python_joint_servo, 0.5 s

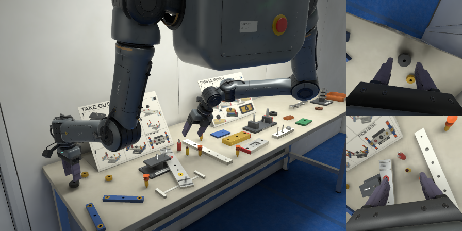R joints 7 34 -44 108 -32 -57 -92, 409 -109 129, 41 21 -89, -1 -97 -23, 73. L joints 7 7 26 75 -31 -83 -64, 435 423 57, 0 0 -100, 93 37 0, 54. Torso joints 670. Base. Camera -585 478 618, 85 -42 -33, -45 -89 -3
right.servo_j([0.122, 0.593, -0.771, 1.878, -0.552, -0.990, -1.600])
right.gripper.move(0.073)
left.servo_j([0.121, 0.125, 0.447, 1.309, -0.535, -1.451, -1.116])
left.gripper.move(0.054)
torso.move(0.670)
base.move(0.000, 0.000, 0.000)

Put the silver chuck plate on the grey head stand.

right.servo_j([0.337, 0.467, -1.176, 1.879, -0.389, -1.293, -1.406])
left.servo_j([0.121, 0.125, 0.447, 1.308, -0.535, -1.450, -1.116])
